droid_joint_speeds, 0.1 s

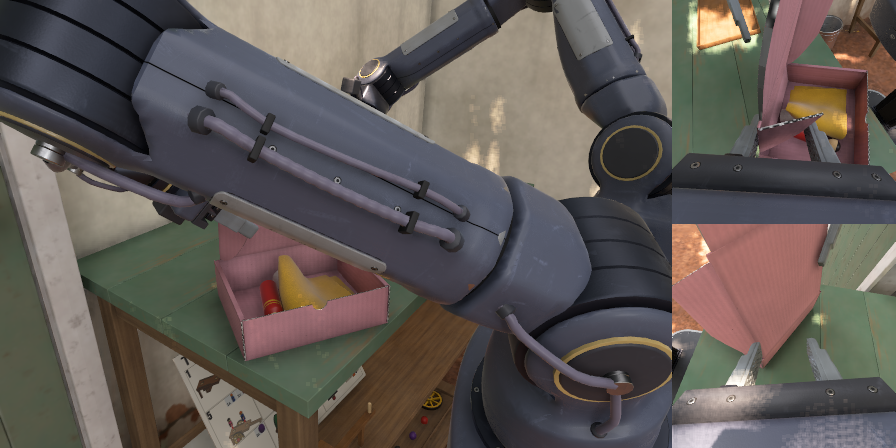R joints 17 37 19 95 21 52 -119, 496 -83 147, 0 75 -67, 97 16 17, 54. L joints 29 50 42 80 -4 67 -109, 517 99 148, -16 -73 -67, -92 36 -17, 50. Torso joints 530. Base. Camera 37 538 427, 53 -74 -41, -82 -58 0

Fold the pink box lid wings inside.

[0.00, 0.00, 0.00, 0.00, 0.00, 0.00, 0.00, 0.53, 0.00, 0.00, 0.00, 0.00, 0.00, 0.00, 0.00, 0.57, 0.000, 0.000, 0.000, 0.00]
